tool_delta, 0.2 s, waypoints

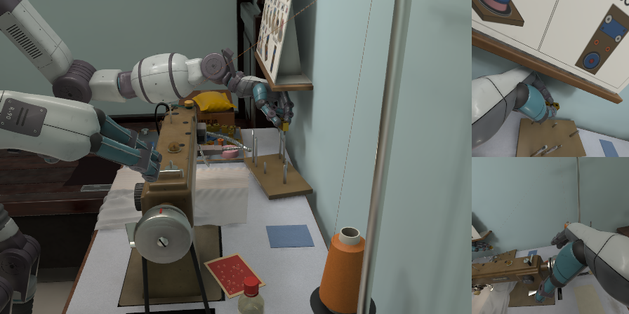R -185 241 537, 14 71 69, 98 0 -20, 119, tips 21 -14 152, 30 130 154, 6 130 155. L 116 410 1144, 28 55 -78, -93 -4 -36, 0, tips 22 -44 153, 24 -73 154, 9 -56 78. Base. Camera 547, -1 41 91, 100 2 0

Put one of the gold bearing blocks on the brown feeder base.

R500500500t500500500i500500500m500500500 L496499502t502486496i502512495m500500500 B500500500
